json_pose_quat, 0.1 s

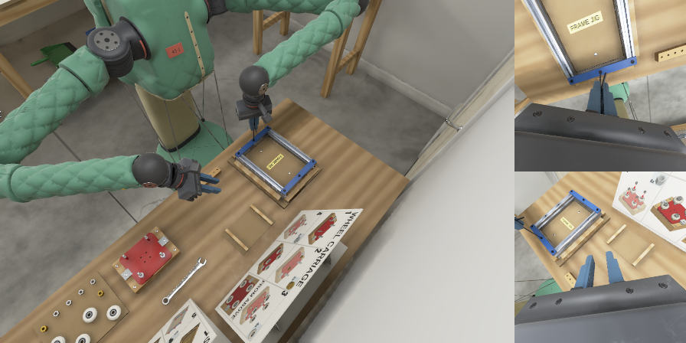R 661 -326 170, 41 58 -70, 81 -58 0, 22. L 576 -64 142, 0 0 -100, -53 -85 0, 2. Base. Camera 1018 -549 974, -32 37 -87, 74 67 2
{"right": {"position": [0.661, -0.326, 0.170], "rotation": [0.178, -0.821, -0.421, -0.342], "gripper": 0.022}, "left": {"position": [0.576, -0.064, 0.142], "rotation": [0.001, -0.961, 0.276, 0.001], "gripper": 0.002}, "base": [0.000, 0.000, 0.000]}

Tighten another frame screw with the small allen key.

{"left": {"position": [0.577, -0.065, 0.139], "gripper": 0.000}}
